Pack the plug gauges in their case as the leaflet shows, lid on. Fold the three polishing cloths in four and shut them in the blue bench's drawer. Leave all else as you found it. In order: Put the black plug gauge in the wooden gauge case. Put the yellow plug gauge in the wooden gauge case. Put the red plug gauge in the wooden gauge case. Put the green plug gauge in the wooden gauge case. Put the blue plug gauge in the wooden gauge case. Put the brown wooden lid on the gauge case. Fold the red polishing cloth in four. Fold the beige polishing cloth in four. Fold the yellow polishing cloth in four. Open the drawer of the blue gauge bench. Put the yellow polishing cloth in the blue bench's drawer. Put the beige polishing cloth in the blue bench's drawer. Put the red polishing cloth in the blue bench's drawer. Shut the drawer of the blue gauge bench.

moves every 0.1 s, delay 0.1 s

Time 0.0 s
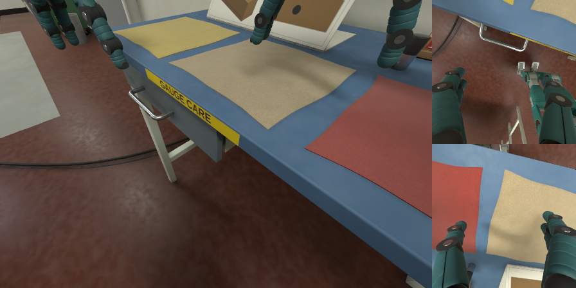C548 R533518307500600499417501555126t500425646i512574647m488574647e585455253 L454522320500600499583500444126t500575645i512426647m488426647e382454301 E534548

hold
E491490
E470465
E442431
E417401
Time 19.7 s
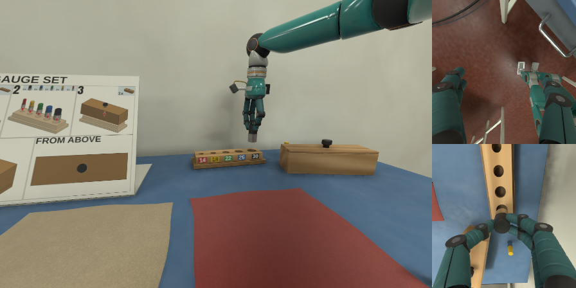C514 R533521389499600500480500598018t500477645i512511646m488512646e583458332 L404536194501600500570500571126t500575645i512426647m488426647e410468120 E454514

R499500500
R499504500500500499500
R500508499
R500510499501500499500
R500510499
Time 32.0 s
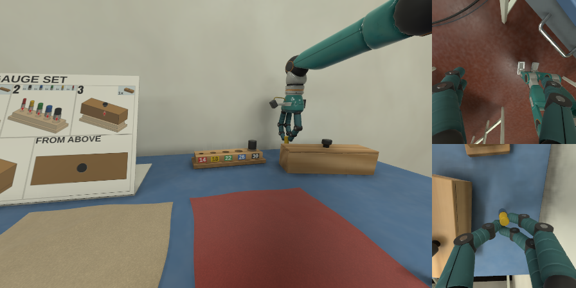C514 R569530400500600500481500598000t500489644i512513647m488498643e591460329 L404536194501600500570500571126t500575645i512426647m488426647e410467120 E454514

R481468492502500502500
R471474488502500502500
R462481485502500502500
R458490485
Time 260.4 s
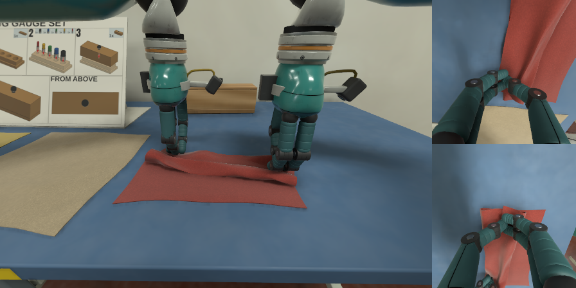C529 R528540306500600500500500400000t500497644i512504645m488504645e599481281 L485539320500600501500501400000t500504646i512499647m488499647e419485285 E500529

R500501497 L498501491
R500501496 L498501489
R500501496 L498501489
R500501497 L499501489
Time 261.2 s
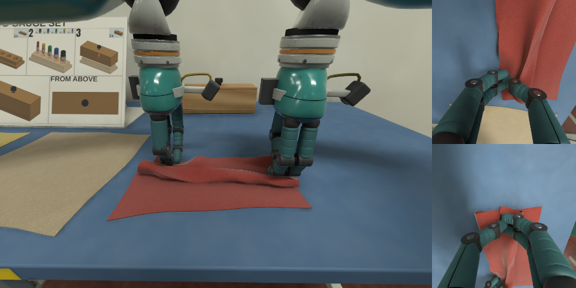C529 R528541303500600500500500400000t500497644i512504645m488504645e600482280 L483540312500600501500501400000t500504646i512499647m488499647e414487283 E500529

R500501497 L498501489
R499501497 L498501489
R500501497 L498501489
L499501493
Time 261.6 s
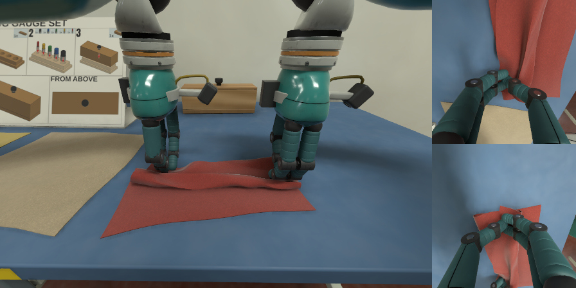C529 R528541302500600500500500400000t500497644i512504645m488504645e600482280 L483540307500600502499502400000t500504646i512499647m488499647e412487282 E500529

R500500499
L500501500
hold
R500498501 L500500500
R500490502 L500494500
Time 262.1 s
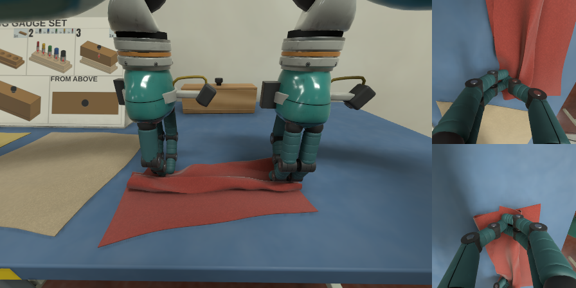C529 R528541302500600500500500400000t500497644i512504645m488504645e600482280 L482540306499600501500501400000t500504646i512499647m488499647e412487282 E500529

R500482505 L500486500
R500481509 L499483501
R500484514 L497484500
R500487520 L494484500
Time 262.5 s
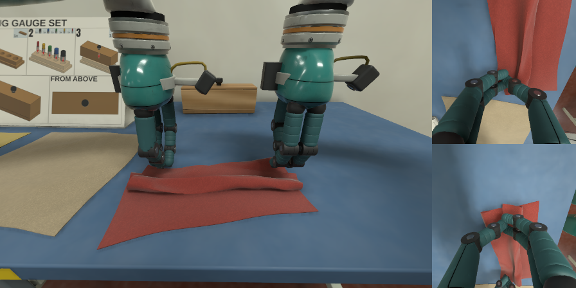C529 R528535305500600500500500400000t500497644i512504645m488504645e599478281 L482534305499600501499501400000t500504646i512499647m488499647e411484283 E500529

R500489522 L492486501t500501500i500497500m500497500
R500494514 L493492501
R500498505t500505498i500496499m500496499
Rt500501500i500499500m500499500
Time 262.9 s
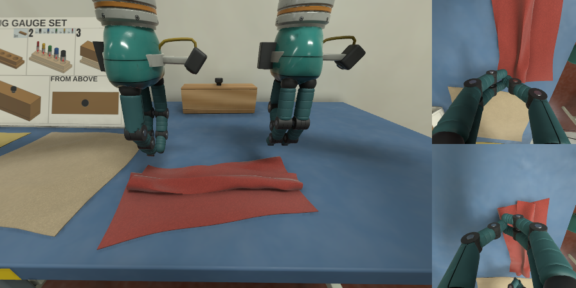C529 R528531312500600500500500400000t500497644i512504645m488504645e597476283 L479529306500600501499501400000t500505646i512496647m488496647e409482282 E500529

Rt500501500 Lt500499499m500501499
Li500501499
Rt500500499i500500499m500499500 Lt500500499i500500499m500500499
Rt500493501i500507501m500507501 Lt500508501i500492501m500492501
Rt500482501i500516501m500516501 Lt500517501i500485500m500485500
Rt500479501i500520501m500515500 Lt500518500i500479500m500479500
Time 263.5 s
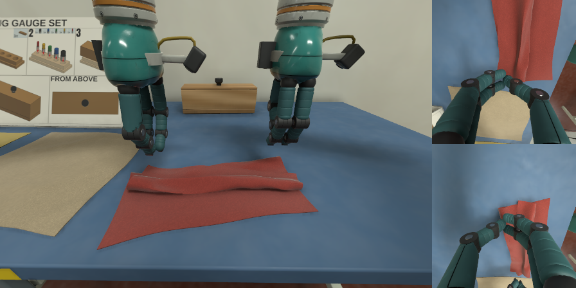C529 R528531312500600500500500400004t500490646i512510647m488510647e597476283 L479529306499600501499501400005t500512646i512490647m488490647e409482282 E500529

Rt500483500m500516500 Lt500515500
hold
hold
Lt500502500
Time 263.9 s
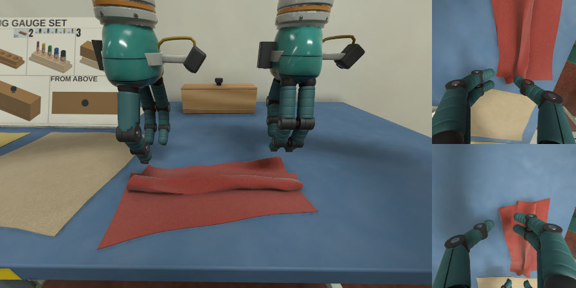C529 R528531312500600500500500400035t500473646i512525647m488525647e597476283 L479529306499600501499501400035t500526646i512475646m488475647e409482282 E500529

hold
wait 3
R496500496t500507500i500493500m500493500 L503500500499500499500t500493500i500507500m500507500
R491500491t500512500i500487500m500488500 L507500499497499499500t500488500i500512500m500512500
R487501486t500512500i500487500m500488500 L510501499495499500500t500487500i500512500m500512500e511497505
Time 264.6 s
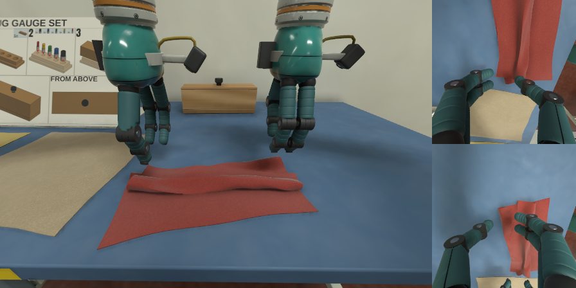C529 R527531311500600500499500400030t500476646i512523647m488523647e596477283 L480529305500600500499500400030t500524646i512477647m488477647e410482283 E500529

R484501483t500502499i500498499m500498499 L512502500494500500500t500496500i500502500m500502500e513494507
R483501479t500506498i500496498m500495498 L512503500493500500500t500495498i500504499m500504499e514494507
R484502477t500501500i500499500m500499500 L512505499492500500500t500496500i500504500m500504500e514497506
R487502478t500506499i500495499m500495499 L510504500492500500500t500497499i500502499m500502499
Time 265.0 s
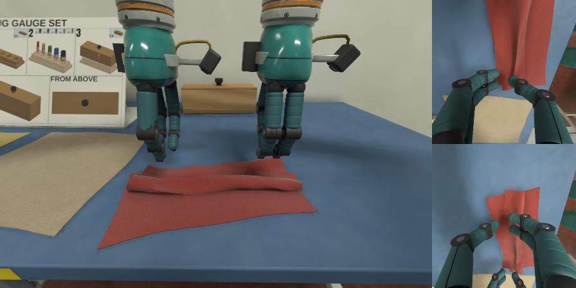C529 R520531302500600500500500400013t500484645i512515646m488515646e592478285 L485531305500600490500490400013t500515645i512485646m488485646e416480285 E500529

R490504478t500507498i500493499m500494499 L507506500492500500500t500494498i500504499m500504499
R493506478t500509496i500492497m500492497 L504507500494500500500t500499500i500502500m500503500
R496508479t500498501i500502501m500502501 L501509500497500500500t500498500i500502500m500502500
R499513482t500500501i500500501m500500501 L500510500t500496499i500504499m500504499
